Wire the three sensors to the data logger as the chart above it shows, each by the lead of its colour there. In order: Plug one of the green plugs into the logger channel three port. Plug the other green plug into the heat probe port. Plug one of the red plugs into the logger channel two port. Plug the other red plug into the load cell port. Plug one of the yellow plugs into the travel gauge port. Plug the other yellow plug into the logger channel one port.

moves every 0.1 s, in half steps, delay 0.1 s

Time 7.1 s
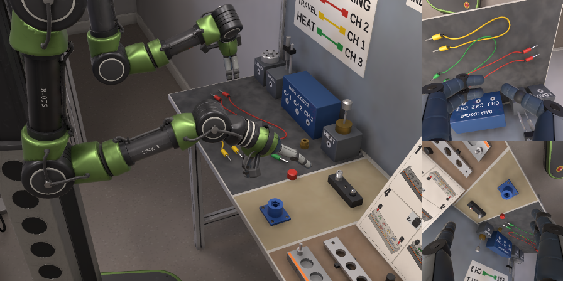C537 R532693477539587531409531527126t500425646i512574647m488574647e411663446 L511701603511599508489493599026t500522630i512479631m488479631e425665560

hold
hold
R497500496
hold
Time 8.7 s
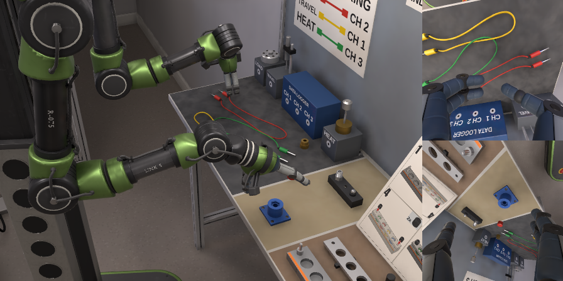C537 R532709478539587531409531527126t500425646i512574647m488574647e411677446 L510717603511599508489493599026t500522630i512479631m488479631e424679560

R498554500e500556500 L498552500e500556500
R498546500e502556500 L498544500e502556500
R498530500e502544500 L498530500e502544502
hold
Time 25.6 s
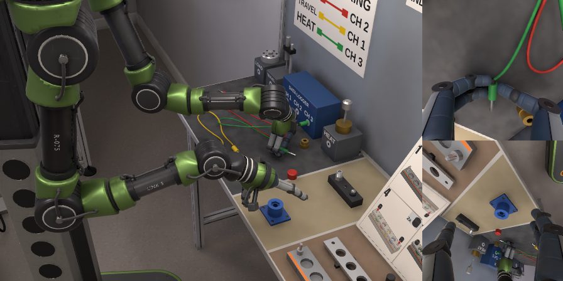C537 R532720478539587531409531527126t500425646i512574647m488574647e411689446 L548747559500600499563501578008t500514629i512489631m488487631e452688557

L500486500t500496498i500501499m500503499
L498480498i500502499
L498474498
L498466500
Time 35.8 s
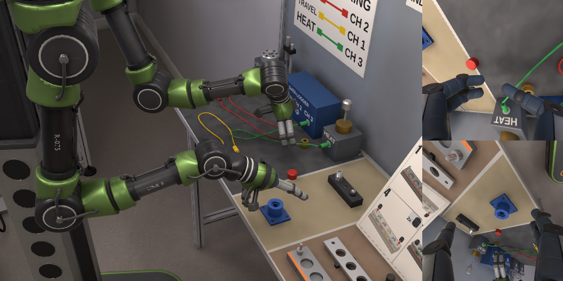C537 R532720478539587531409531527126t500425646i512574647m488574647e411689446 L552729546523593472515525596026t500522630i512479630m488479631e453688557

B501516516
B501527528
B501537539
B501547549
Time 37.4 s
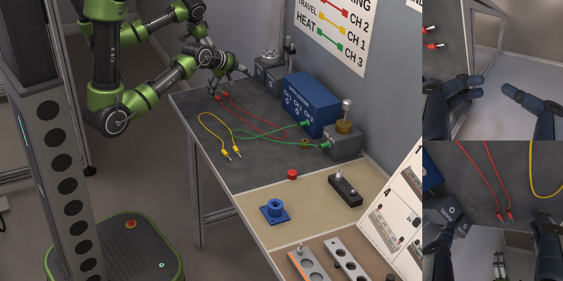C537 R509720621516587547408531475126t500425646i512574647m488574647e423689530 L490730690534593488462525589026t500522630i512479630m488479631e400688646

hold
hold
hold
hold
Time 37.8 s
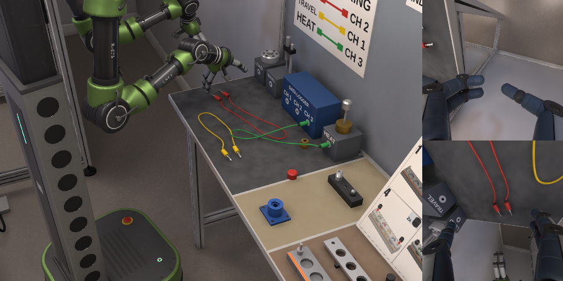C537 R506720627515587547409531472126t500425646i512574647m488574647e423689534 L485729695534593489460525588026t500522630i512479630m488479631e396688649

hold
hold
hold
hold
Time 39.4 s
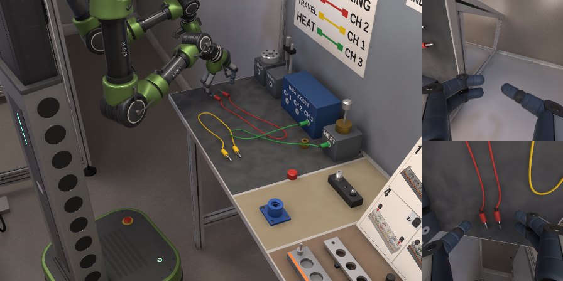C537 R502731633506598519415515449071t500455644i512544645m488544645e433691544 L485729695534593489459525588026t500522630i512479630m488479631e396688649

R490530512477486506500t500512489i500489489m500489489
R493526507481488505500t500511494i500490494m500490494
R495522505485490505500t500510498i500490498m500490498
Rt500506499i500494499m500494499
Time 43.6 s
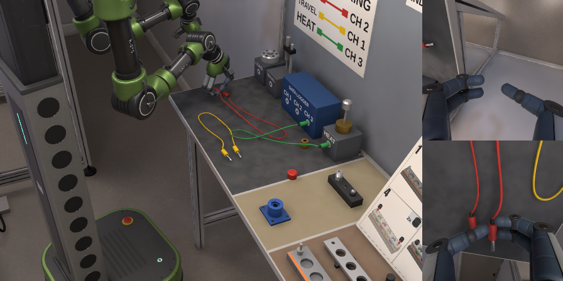C537 R500739635500600500423500437007t500487629i512511631m488512631e439691552 L485729695534593489459525588026t500522630i512479630m488479631e396688649

hold
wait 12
R501478496502516500500t500507496i500495497m500494497
R505458491502532502500t500511494i500492496m500491496
R511442482505550503500t500513492i500490494m500489494
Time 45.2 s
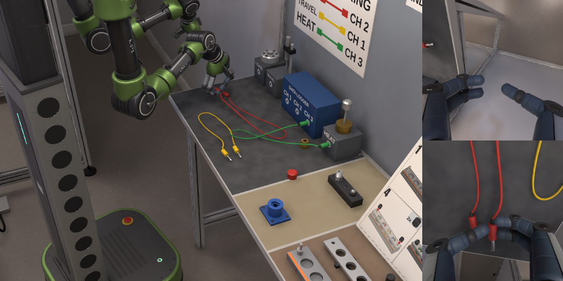C537 R500738635500600500422500438007t500487629i512511631m488512631e439691552 L485729695534593489459525588026t500522630i512479630m488479631e396688649

R519442470505562503500
R533452454505572503500
R544464438503576506500
R557474426503578506500
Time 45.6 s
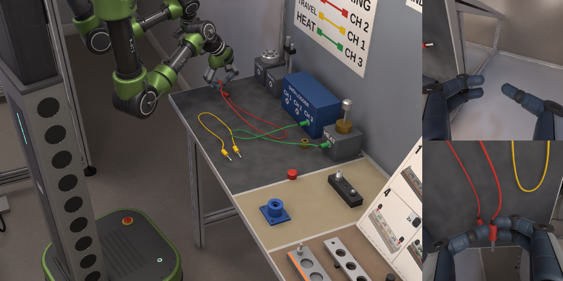C537 R503729631499600503406500466006t500488628i512510630m488512631e440691553 L485729695534593489459525588026t500522630i512479630m488479631e396688649

R565482416503578506500
R569488405503576506500
R572494397501576506500
R576500394501576508500
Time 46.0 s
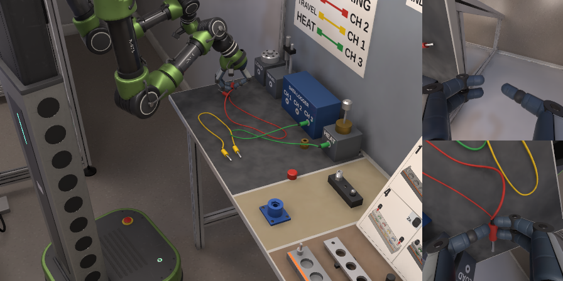C537 R513726618497600507401496510006t500488628i512510630m488512631e441691553 L485729695534593489459525588026t500522630i512479630m488479631e396688649

R578506398501578508500
R580514406501578508500
R577524414499578508500
R578534430499576508500
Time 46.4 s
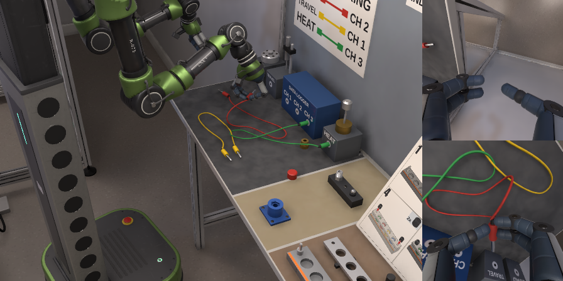C537 R526727601496599510415491552006t500488628i512510630m488512631e446691555 L485729695534593489459525588026t500522630i512479630m488479631e396688649

R578542444499572508500
R580546466501560506500
R577542487501546506500
R567532503501528504500
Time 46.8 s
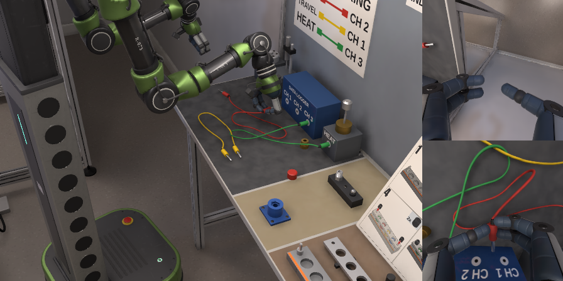C537 R539733591495599513443487581006t500488628i512510630m488512631e456689559 L485729695534593489459525588026t500522630i512479630m488479631e396688649

R552520510500516502500
R532510509
hold
hold
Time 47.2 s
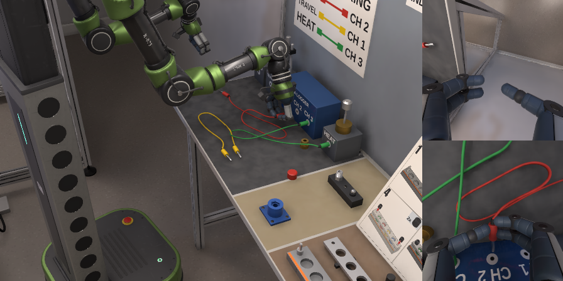C537 R550738592495599514455485588006t500488628i512510630m488512631e467685563 L485729695534593489459525588026t500522630i512479630m488479631e396688649

hold
hold
hold
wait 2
R498496500
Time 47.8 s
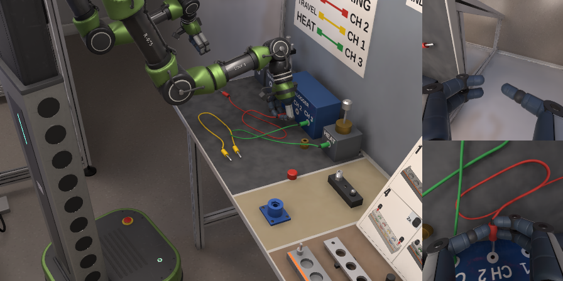C537 R550738592495599514455486588006t500488628i512510630m488512631e467685563 L485729695534593489459525588026t500522630i512479630m488479631e396688649

hold
hold
hold
hold
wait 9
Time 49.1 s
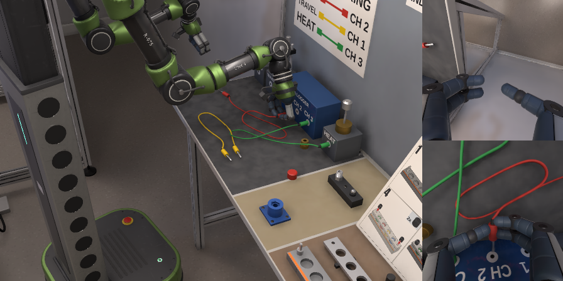C537 R550738593495599514455486588005t500488628i512510630m488512631e467685563 L485729695534593489459525588026t500522630i512479630m488479631e396688649

R504498501
R509498503
R511498504498502500500
R511498504
R511498502
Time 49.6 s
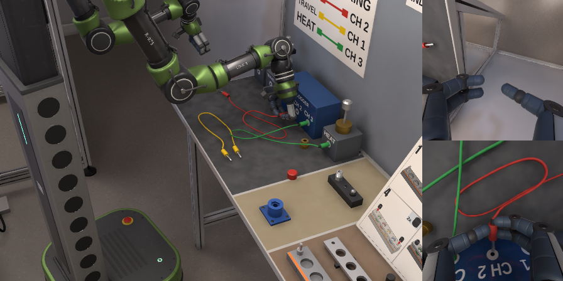C537 R552738593495599513455486588005t500488628i512510630m488512631e468685563 L485729695534593489459525588026t500522630i512479630m488479631e396688649

R511496502
R511496502
R511496504
R511498504
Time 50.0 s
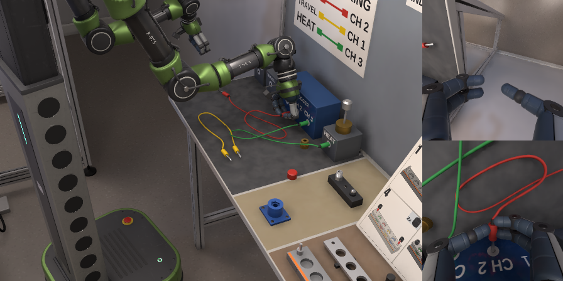C537 R554737594495599513456486589005t500488628i512510630m488512631e471683565 L485729695534593489459525588026t500522630i512479630m488479631e396688649

R509498505
hold
hold
hold
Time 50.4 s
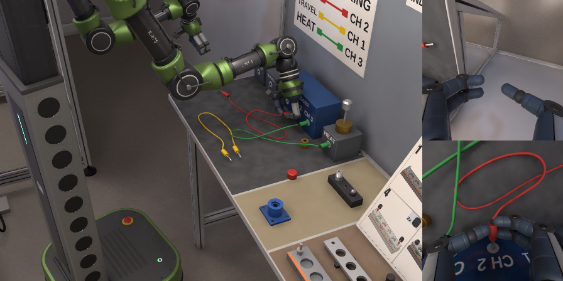C537 R555738594495599513456486589005t500488628i512510630m488512631e472683565 L485729695534593489459525588026t500522630i512479630m488479631e396688649

hold
hold
hold
hold
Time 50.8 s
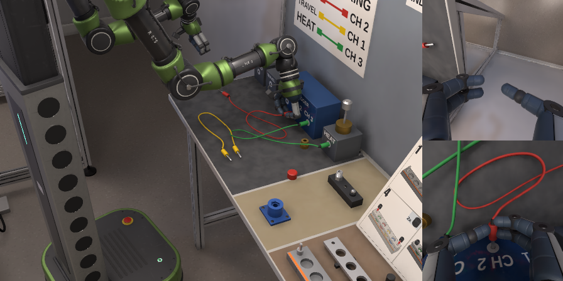C537 R555737594495599513456486589005t500489628i512510630m488512631e472683565 L485729695534593489459525588026t500522630i512479630m488479631e396688649

hold
hold
hold
hold
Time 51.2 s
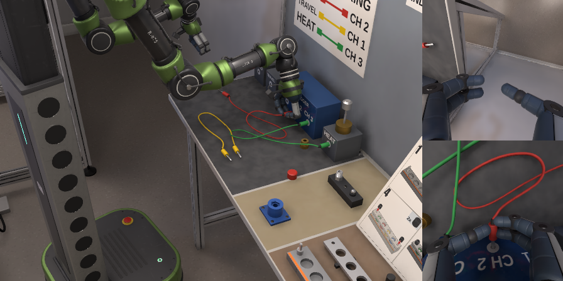C537 R555737594495599513456486589005t500489628i512510630m488512631e472683565 L485729695534593489459525588026t500522630i512479630m488479631e396688649

hold
R507498503
R515498506t500514491i500488493m500486492
R524496508t500514490i500487493m500486491
R526496510
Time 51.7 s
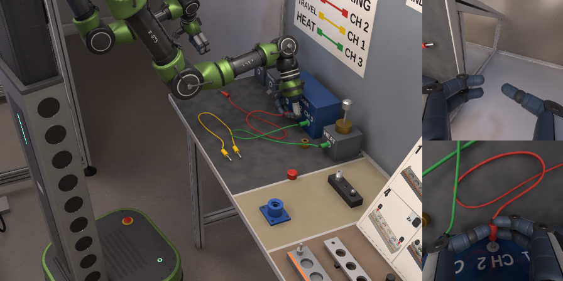C537 R556737595495599513456486589005t500489627i512510630m488512631e473682566 L485729695534593489459525588026t500522630i512479630m488479631e396688649

R528496512t500514491m500485491
R528496512
R524496510
hold
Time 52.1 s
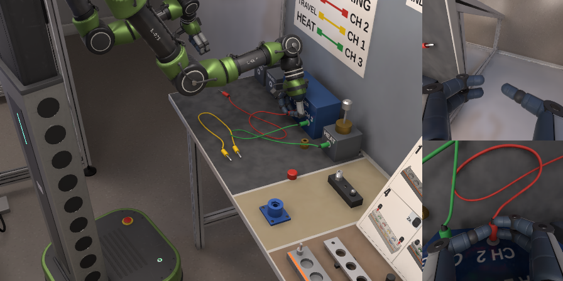C537 R559738596494599513456486589004t500490626i512510630m488512632e477680567 L485729695534593489460525588026t500522630i512479630m488479631e396688649

R506496501
R500496500
R496496499
R493496497
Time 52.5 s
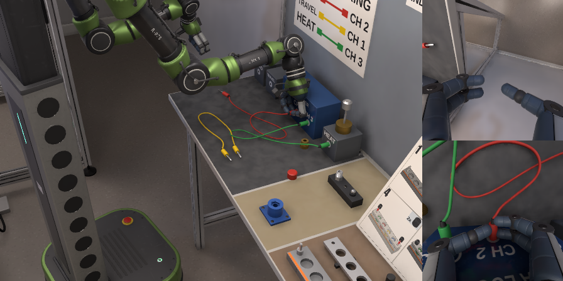C537 R560738596495599513456486589004t500490626i512510631m488512632e477680568 L485729695534593489460525588026t500522630i512479630m488479631e396688649

hold
hold
hold
hold
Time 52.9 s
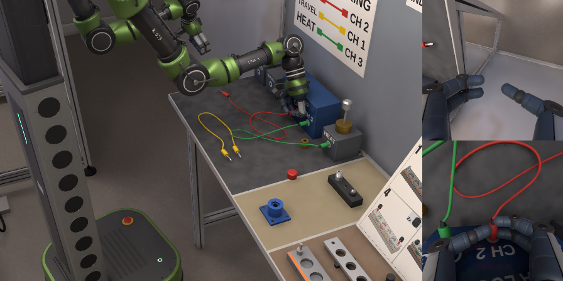C537 R560738596495599513456486589004t500490627i512510631m488512632e477680567 L486729695534593489459525588026t500522630i512479630m488479631e396688649

Rt500508495i500493495m500491493
Rt500497500i500503498m500501497
Rt500489503i500510500m500508499
Rt500488503i500511500m500509499
Rt500488503m500509500
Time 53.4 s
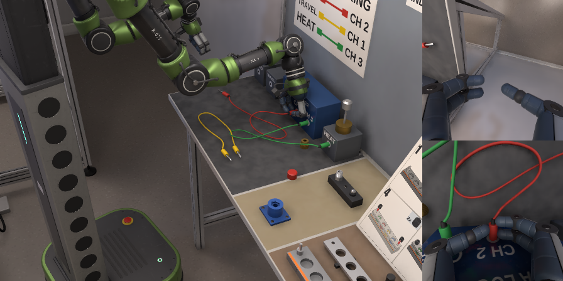C537 R560737596495599513456486589013t500485628i512515630m488515630e477680567 L485729695534593489459525588026t500522630i512479630m488479631e396688649

Rt500495501m500504500
Rt500499500i500501500
hold
R495492497
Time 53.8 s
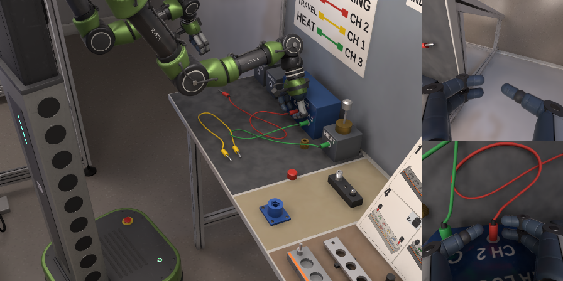C537 R560737596495599513456486589027t500477630i512521630m488521630e476680567 L485729695534593489459525588026t500522630i512479630m488479631e396688649

R493482495
R488470492
R487462492500498498500
R473458494499482496500
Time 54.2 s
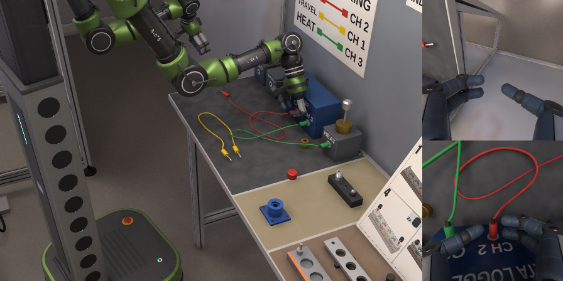C537 R559734595495599513456486589026t500478630i512521630m488521630e476681567 L485729695534593489459525588026t500522630i512479630m488479631e396688649

R460458503499464494500
R437462523499446492500
R420468544497434492500
R407476564496426490500
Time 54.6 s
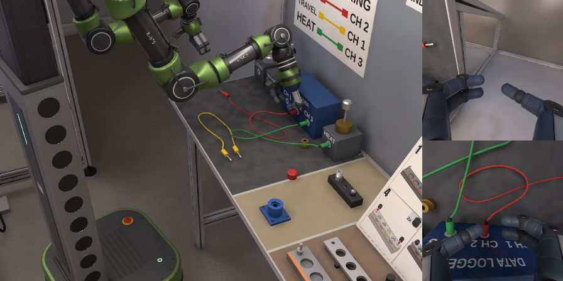C537 R552728597496599511438489578026t500478630i512521630m488521630e469684565 L485729695534593489459525588026t500522630i512479630m488479631e396688649

R405484577496424490500
R406494582497422492500
R411500584499422492500
R415506585499422494500
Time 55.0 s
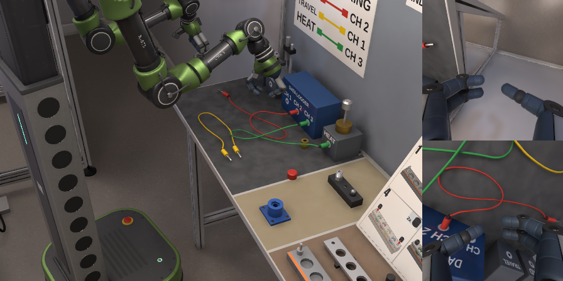C537 R537726609497600507410494544026t500478630i512521630m488521630e456688562 L485729695534593489459525588026t500522630i512479630m488479631e396688649

R419510584499422494500
R419512584497422494500
R419512584497422494500
R419516586497422496500
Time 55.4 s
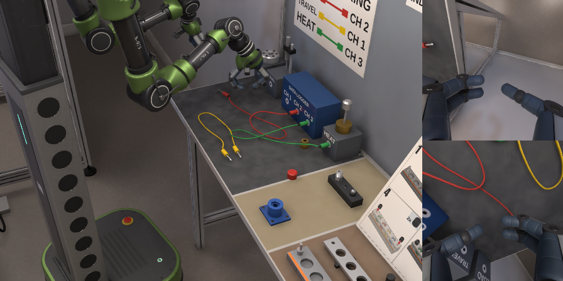C537 R524727624498600504400498500026t500478630i512521630m488521630e449690561 L485729695534593489459525588026t500522630i512479630m488479631e396688649

R423518586497422496500
R431528574497428496500
R443534558499434496500
R460542537500446498500
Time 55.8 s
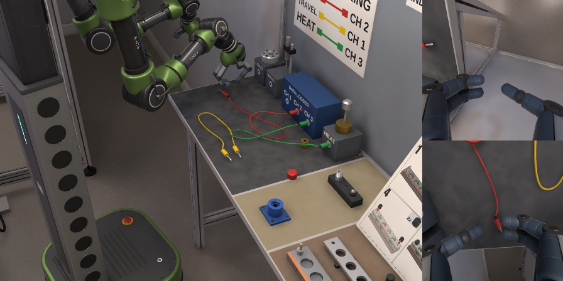C537 R511731637499600501409500458026t500478630i512521630m488521630e446690560 L485729695534593489459525588026t500522630i512479630m488479631e396688649

R475542520500458500500
R487532508500474500500
hold
hold
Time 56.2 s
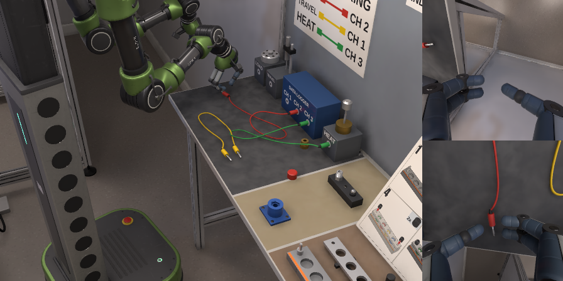C537 R507738641500600500421500438026t500478630i512521630m488521630e444690559 L485729695534593489459525588026t500522630i512479630m488479631e396688649

hold
hold
R500516500500498500500
R502532500
R502544500500496500500
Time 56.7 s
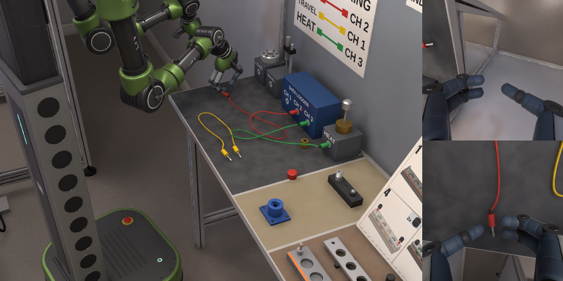C537 R507739641500600500422500437026t500478630i512521630m488521630e444690559 L485729695534593489459525588026t500522630i512479630m488479631e396688649

R502542500
R502536500
R500528498
R500518498
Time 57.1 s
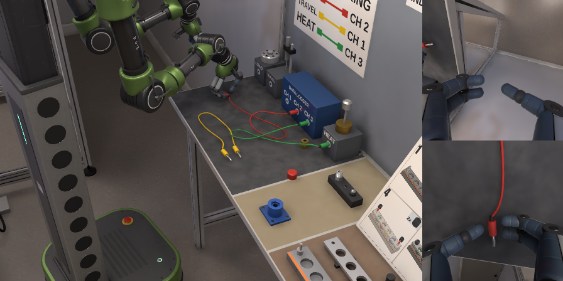C537 R508745641500600500423500436026t500478630i512521630m488521630e444690559 L485729695534593489459525588026t500522630i512479630m488479631e396688649

R498510498
R498504498
hold
hold
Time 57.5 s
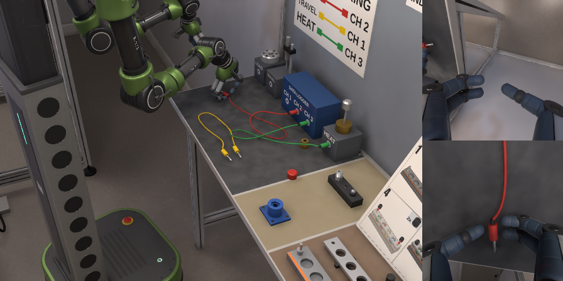C537 R508747641500600501423501436026t500478629i512521630m488521630e444690559 L485729695534593489459525588026t500522630i512479630m488479631e396688649

Rt500504501i500495500m500495500
hold
Ri500495500m500495500
Rt500505500i500495500m500495500
Rt500505500i500495500m500495500
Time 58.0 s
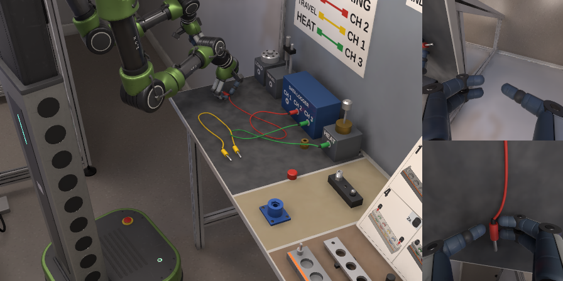C537 R508747642500600501423501436018t500481630i512516630m488517630e444690559 L485729695534593489459525588026t500522630i512479630m488479631e396688649

Rt500505500i500495500m500495500
Rt500505500i500495500m500495500
Rt500505500i500495500m500501500
Rt500499500i500495500m500501500
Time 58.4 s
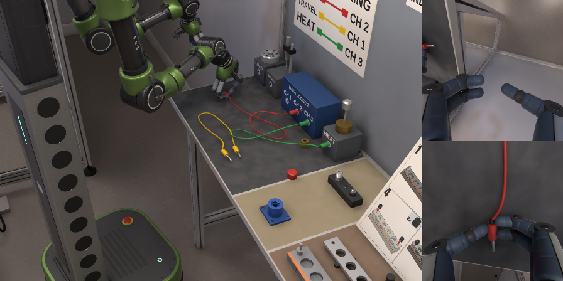C537 R508747642500600501423501436010t500485630i512511631m488512631e444690559 L485729695534593489459525588026t500522630i512479630m488479631e396688649

R497502496t500502499i500499499m500498499
R497500496t500504498i500498498m500495498
R498496498t500506497i500497498m500494498
R498490498
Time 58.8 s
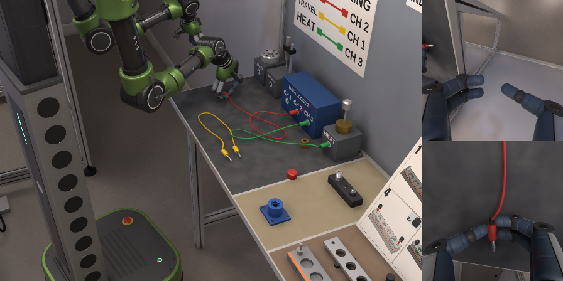C537 R508747642500600500423500436009t500485629i512511631m488512631e444690559 L485729695534593489459525588026t500522630i512479630m488479631e396688649

R500482500t500503499i500497499m500497499
R500474500t500503499
R498466500
R498464498
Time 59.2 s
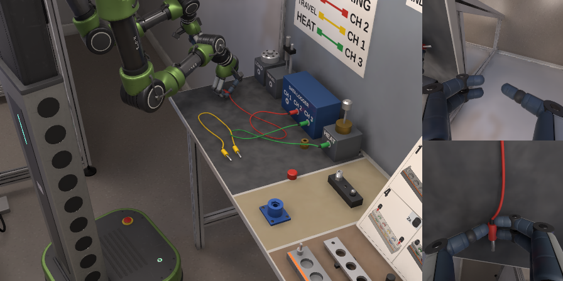C537 R508745642500600500423500436008t500486629i512511631m488512631e445690559 L485729695534593489459525588026t500522630i512479630m488479631e396688649

R498464498
R498472498
hold
hold
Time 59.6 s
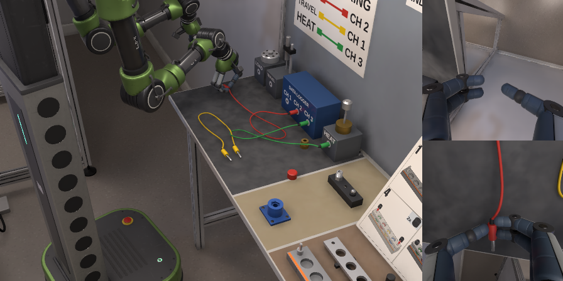C537 R508739642500600500423500436008t500486629i512511631m488512631e445690560 L485729695534593489459525588026t500522630i512479630m488479631e396688649

hold
hold
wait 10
R500478500502516502500
R500458502503532504500t500506497i500496498m500495498
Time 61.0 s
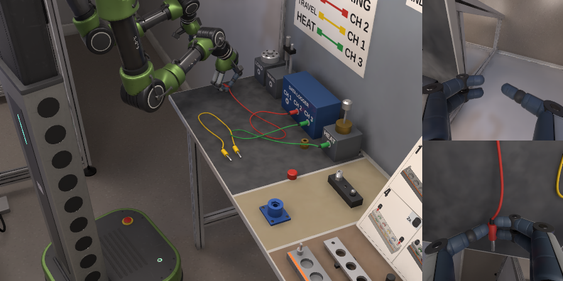C537 R508739642500600500423500436008t500486629i512510631m488512631e445690560 L485729695534593489459525588026t500522630i512479630m488479631e396688649

R501442504505550505500t500509495i500494496m500493496
R501440506505562505500i500493496m500492496
R502450510507572507500t500509495
R503460516508576509500t500509495i500493496
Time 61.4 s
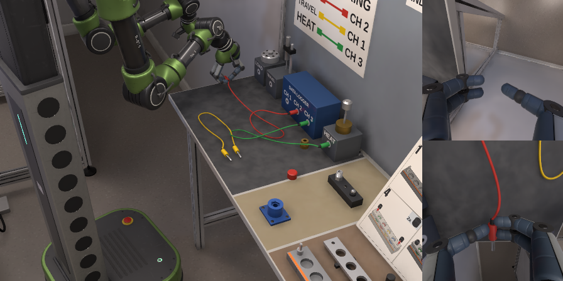C537 R508730642497600503408499461007t500487629i512510630m488511631e446690562 L485729695534593489459525588026t500522630i512479630m488479631e396688649

R503474520506578509500t500510494i500492496m500491496
R504482526504578512500
R505488528504578512500
R505490530504578512500m500491495
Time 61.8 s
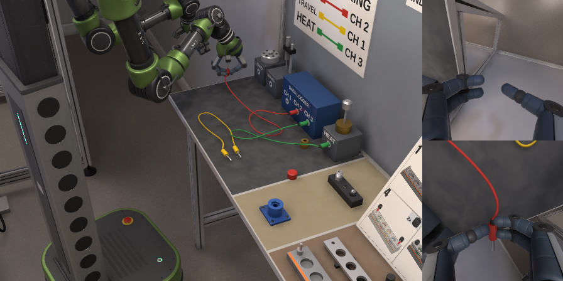C537 R509726647494599510401493510006t500487629i512510630m488511631e450688571 L485729695534593489459525588026t500522630i512479630m488479631e396688649

R505496530504576513500
R505502530502576514500
R509512529503576516500
R513520528503576516500
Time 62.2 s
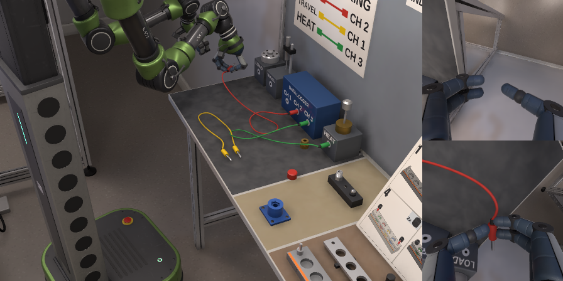C537 R510726651492599515412486546006t500487628i512510630m488511631e454685577 L485729695534593489459525588026t500522630i512479630m488479631e396688649

R521530527503576516500
R531538527501572516500
R545542529500562514500
R558540529500548512500t500511493i500491495m500490495
